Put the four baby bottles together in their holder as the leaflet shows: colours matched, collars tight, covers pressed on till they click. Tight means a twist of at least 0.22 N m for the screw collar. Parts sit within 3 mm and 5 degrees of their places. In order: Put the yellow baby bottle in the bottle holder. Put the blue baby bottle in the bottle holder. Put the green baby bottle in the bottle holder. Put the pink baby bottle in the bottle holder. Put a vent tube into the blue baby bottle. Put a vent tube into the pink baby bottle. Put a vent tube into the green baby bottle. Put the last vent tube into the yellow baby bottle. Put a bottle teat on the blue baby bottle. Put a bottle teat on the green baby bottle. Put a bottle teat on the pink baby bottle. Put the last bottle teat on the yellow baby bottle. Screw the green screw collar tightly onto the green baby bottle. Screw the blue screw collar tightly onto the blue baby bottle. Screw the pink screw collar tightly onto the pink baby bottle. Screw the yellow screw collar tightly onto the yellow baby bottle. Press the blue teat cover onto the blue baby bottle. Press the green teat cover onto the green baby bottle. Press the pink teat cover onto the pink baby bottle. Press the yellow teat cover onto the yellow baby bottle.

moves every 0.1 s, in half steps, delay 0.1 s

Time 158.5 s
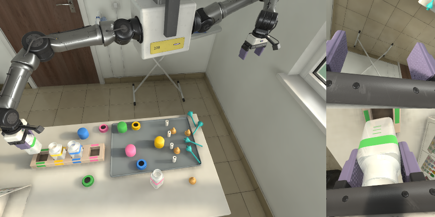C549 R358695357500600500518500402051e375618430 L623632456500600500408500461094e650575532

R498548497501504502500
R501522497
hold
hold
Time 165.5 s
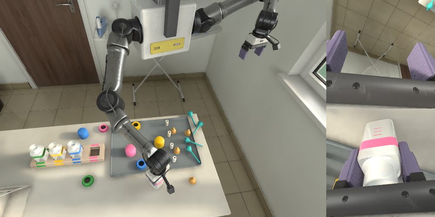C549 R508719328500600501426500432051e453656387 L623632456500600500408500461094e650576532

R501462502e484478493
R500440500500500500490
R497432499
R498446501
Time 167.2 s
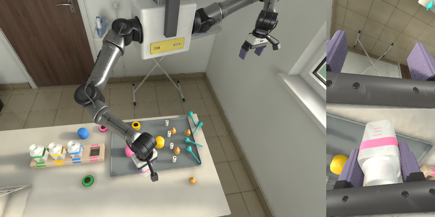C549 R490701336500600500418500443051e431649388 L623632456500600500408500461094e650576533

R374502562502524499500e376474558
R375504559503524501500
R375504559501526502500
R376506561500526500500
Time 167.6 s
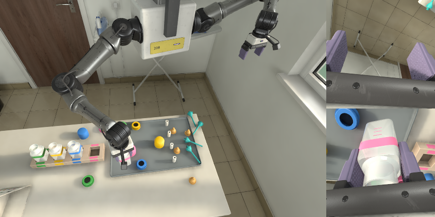C549 R464701348500600500409500458051e406645400 L623632456500600500408500461094e650575532

R376506561500524500500
R379506559502524499500
R385508558502524499500
R395512554500522500500
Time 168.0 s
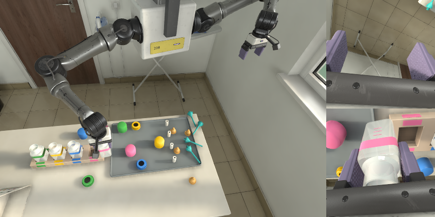C549 R439702360500600500403500475051e386634415 L623632456500600500408500461094e650575532

R422516540501516502500
R452518524500512500500
R480512510500506500500
R492504502
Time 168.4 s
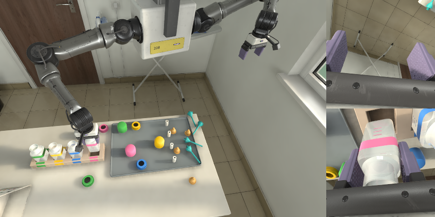C549 R424706367500600500401500486051e378625425 L623632456500600500408500461094e650575532

hold
hold
R502504487
R502508476
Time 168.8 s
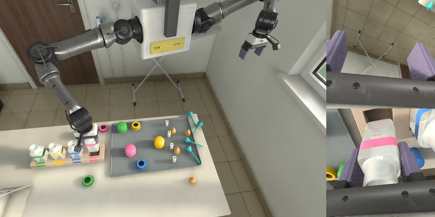C549 R424706367500600500401500486051e377624425 L623632456500600500408500461094e650575532

R501518478
R498526489
R497534499
R498534501
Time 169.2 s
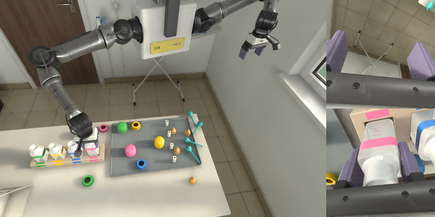C549 R424710364500600500401500486051e379628423 L623632456500600500408500461094e650575532

R500530500
R501522502
R500512500
R500504500
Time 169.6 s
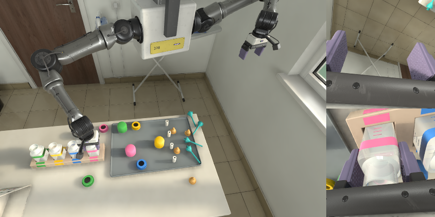C549 R424716364500600500401500486051e380631422 L623632456500600500408500461094e650575532

hold
hold
R500500500500500500515
hold
hold
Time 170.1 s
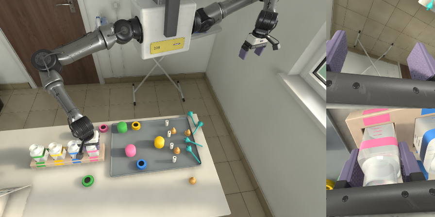C549 R424716364500600500401500486051e380631422 L623632456500600500408500461094e650575532

hold
hold
hold
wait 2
R498476501
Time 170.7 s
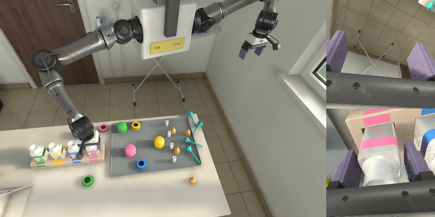C549 R424716364500600500401500486066e380631422 L623632456500600500408500461094e650575532

R499448503
R504416502500492500500
R518398503497482499500
R554400507495470499500
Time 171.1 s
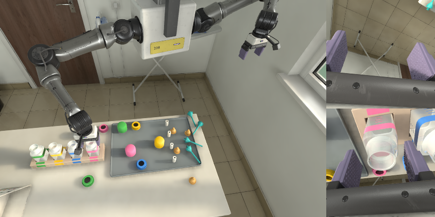C549 R425704365500600500401500483066e379626424 L623632456500600500408500461094e650575532

R590420513493464497462
R621458518493462497500
R633490520493464497500e539546448
R639516521496468498500e553562437
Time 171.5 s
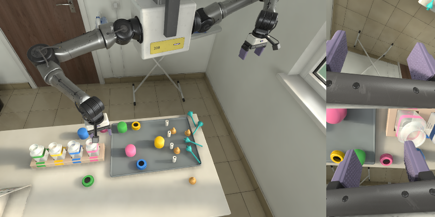C549 R444690368502600495409500459066e379625422 L623632456500600500408500461094e650575532

R637526522496470498500
R638534524495472496500
R640536523495472496500
R639536521495474496500
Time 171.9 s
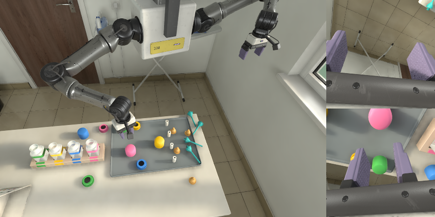C549 R472695373505600492419500441034e392639409 L623632456500600500408500461094e650575532

R636534521495474496500
R635536522497472495500
R635538522498472497500e609552460
R636536521495474496500
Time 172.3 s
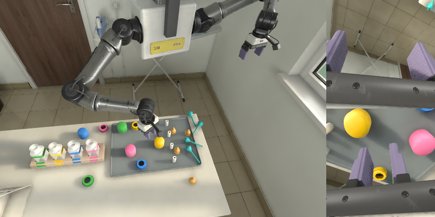C549 R500703377510599491433500426028e413654399 L623632456500600500408500461094e650575532

R638532519495474496500
R638536524497472495500
R635538526497472495500
R627540524497472495500
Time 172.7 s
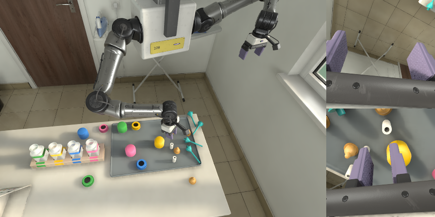C549 R529711382514599491448500414028e438663394 L623632456500600500408500461094e650575532

R611540522497474495500
R579540515499480494500e568514504
R542534507500488496500e537510503
R514520501499494498500
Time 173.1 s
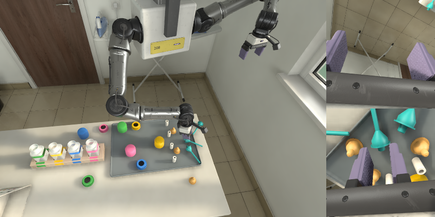C549 R550719387518598493463500407028e458669394 L624632456500600500408500461094e650575532

hold
hold
hold
hold
R484508505
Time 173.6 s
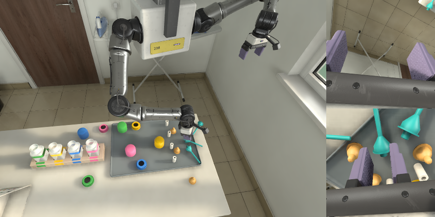C549 R551720387519598492465500406028e460670394 L623632456500600500408500461094e650576532

R471516510
R462526514
R463530513
R479538508
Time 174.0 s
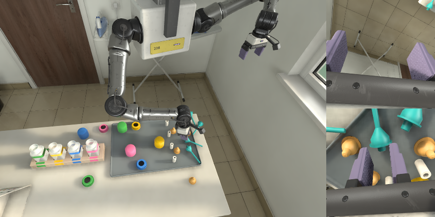C549 R546723388519598492465500406028e455671395 L623632456500600500408500461094e650576532

R496538500
R503532498
R503520498
R501510497
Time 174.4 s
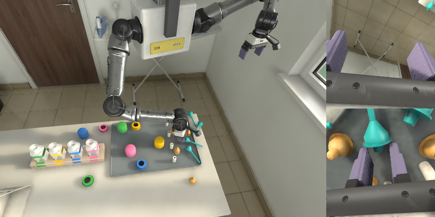C549 R543731389519598493465500406028e453674398 L623632456500600500408500461094e650576532

hold
R500500500
R500500500500500500480
hold
R498502501
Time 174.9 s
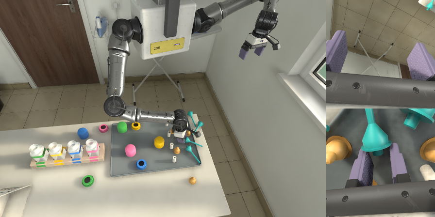C549 R543732389519598492465500406028e454674398 L623632456500600500408500461094e650576532

hold
hold
hold
hold
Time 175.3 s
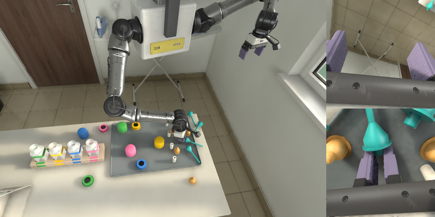C549 R543732389519598492465500406012e453674398 L623632456500600500408500461094e650576532

hold
R500484500500500500495
R502466499
R502450499
R499446498
R497458499
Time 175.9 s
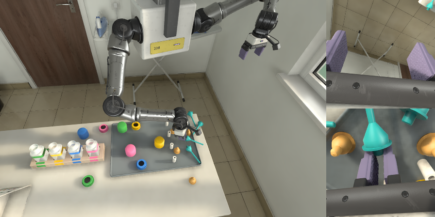C549 R543726389519598492465500406012e453672397 L623632456500600500408500461094e650576532

R498474501
hold
R500496500
hold
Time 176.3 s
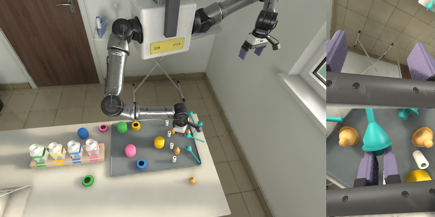C549 R543720389519598492465500406012e452670395 L623632456500600500408500461094e650576532

hold
R480484498504490507500
R455466495505480516500
R417452487507468526500e456446473
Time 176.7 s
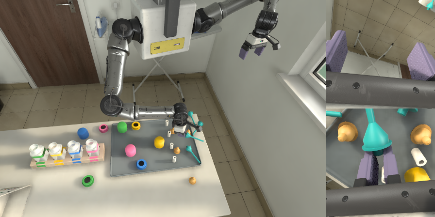C549 R541718389516599495469500405012e452669394 L623632456500600500408500461094e650576532

R386450482508460533500e441436472
R368448479506456536500e428432478
R363450478504456537500
R363452478500454539500
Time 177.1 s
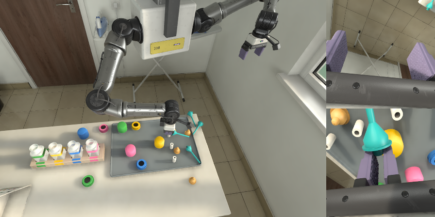C549 R517707385495600499497499400012e440657389 L623632456500600500408500461094e650576532

R364454477498454539500
R361454474495456538500
R359454471491456536500
R359452471487454536500
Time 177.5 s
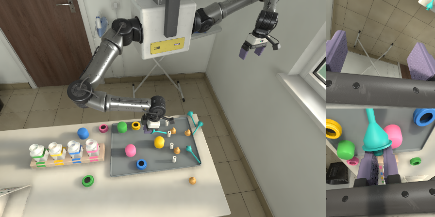C549 R489698380470595491528500404012e424645389 L623632456500600500408500461094e650576533

R360448473484454535500
R364446472483456534500
R366444471480456533500
R368444467476456531500
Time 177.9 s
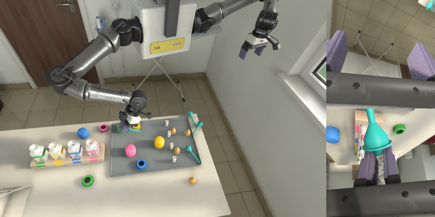C549 R461687373456584468558500418012e404634397 L623632456500600500408500461094e650576533

R368442467474456527500
R371444468473456525500
R375444471471454522500
R374448469467452520500
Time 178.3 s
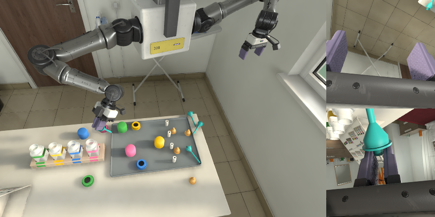C549 R434675366456567440581500441012e383623417 L623632456500600500408500461094e650576533

R374452469465452519500e428448660
R382464471461450517500e450456649
R397480476461452512500e469468624
R432504488472462508500e486482574
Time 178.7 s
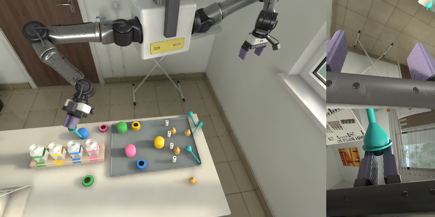C549 R409666360474543413596500472012e368613448 L623631456500600500408500461094e650576533

R465522496483474503500e495498534
R489518497491488501500e497504511
hold
R502502499
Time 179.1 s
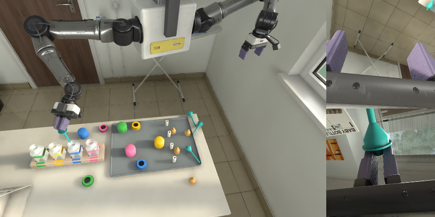C549 R402669359488531406599500487012e366611458 L623632456500600500408500461094e650575532

hold
R502504499
R500522500500498500500
R498542501
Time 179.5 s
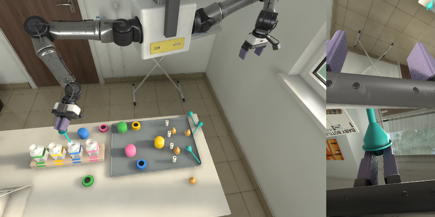C549 R402670359488532406599500487012e366612458 L623632456500600500408500461094e650576532

R499564503
R499578503
R500584500
R499580498
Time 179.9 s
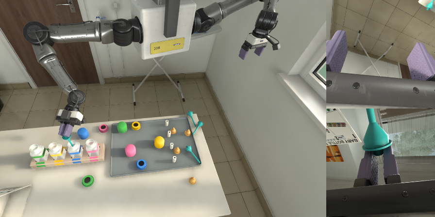C549 R402683359488531406599500488012e367614451 L623632456500600500408500461094e650576532

R500564500
R500548500
R501534502
R501526502
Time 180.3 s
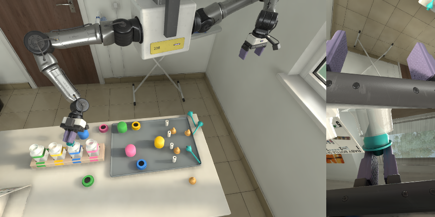C549 R402696359488531406599500488012e370618441 L623632456500600500408500461094e650576532

hold
R500504500
hold
hold
R502502499500500500515
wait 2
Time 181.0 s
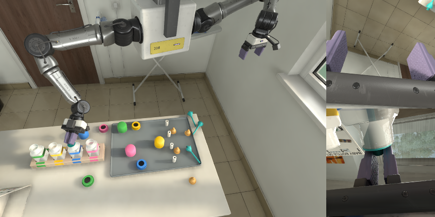C549 R402698359488531406599500488012e371619438 L623632456500600500408500461094e650576532

hold
hold
hold
hold
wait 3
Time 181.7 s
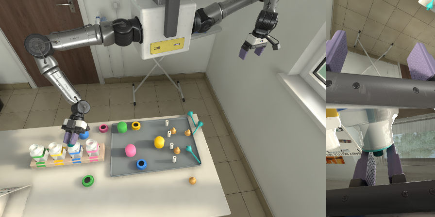C549 R402698359488531406599500488025e371620438 L623632456500600500408500461094e650576532

hold
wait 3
R502484520
R507470535502498499504
R526464536509494499500
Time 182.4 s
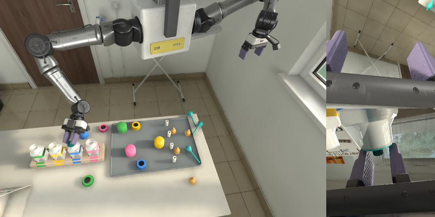C549 R402697360488531406599500488027e371619439 L623632456500600500408500461094e650576532

R551468523516490500500
R592482510522484498500
R624502507527480498497
R640516504527480498500
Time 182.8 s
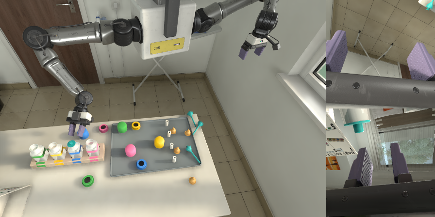C549 R412691366494541409600501494031e369616445 L623632456500600500408500461094e650576532

R640520504526482501500
R638524501526482501500
R640524500526480501500e555536401
R640526500524480502500e568534396
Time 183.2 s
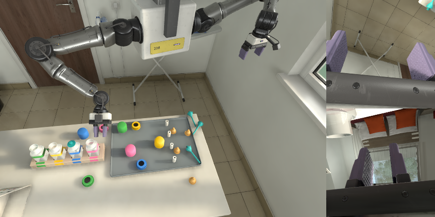C549 R441695367506558418600500508028e375622429 L623632456500600500408500461094e650575532

R641524501525482503500e580530393
R640528504526482505500e593530395
R642528503525482506500e604524397
R641526501525482506500
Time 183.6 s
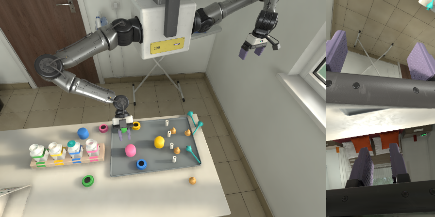C549 R470700367515572432598500521028e392629407 L623632456500600500408500461094e650575532

R641522501525482506500
R639522502525482506500
R638524503524482509500
R638526503524482509500
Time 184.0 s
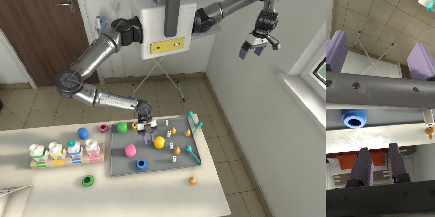C549 R499706368519583448594500534028e417633389 L623632456500600500408500461094e650575532

R637524506524482509500
R632526506522480510500
R629530504523480512500
R621534504522482513500
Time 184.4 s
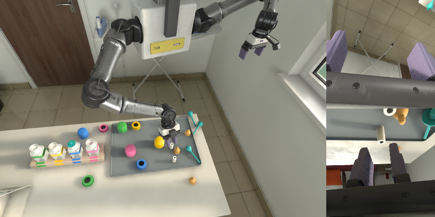C549 R528711369518592465589500546028e445636381 L623632456500600500408500461094e650575532

R613536504521484511500e624516504
R578536505514486508500
R543532502510490505500
R513520499
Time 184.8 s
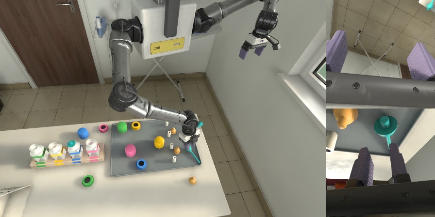C549 R550718370514597480583500556028e470639381 L624632456500600500408500461094e650575532

hold
R500500500
hold
R498502504
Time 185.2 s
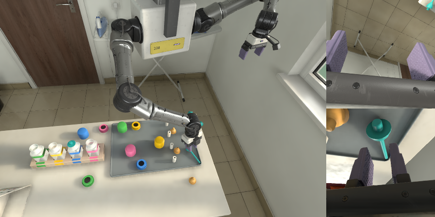C549 R552721370513598483582499558028e473641382 L623632456500600500408500461094e650575532

R489504516
R478508530
R471518541499502503500
R471528541
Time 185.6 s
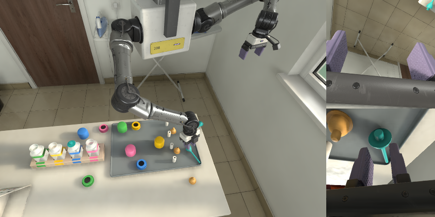C549 R549722374513598483582500558028e471641382 L623632456500600500408500461094e650575532

R484538528
R496542509
R502536499
R502524496
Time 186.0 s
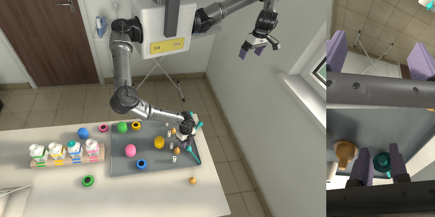C549 R547730379512598482582501557028e469645383 L623632456500600500408500461094e650575532

hold
hold
hold
R502500499500500500480
hold
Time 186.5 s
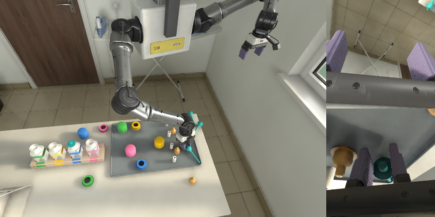C549 R547732378512598482582501557028e470647384 L623632456500600500408500461094e650575532

hold
hold
hold
hold
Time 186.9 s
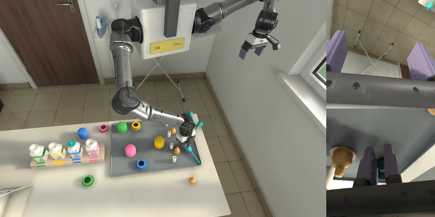C549 R547732378512598482582501557013e470647384 L623632456500600500408500461094e650575532

hold
R500500500500500500495
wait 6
R500486500
R500468500
R500450500
R500446500
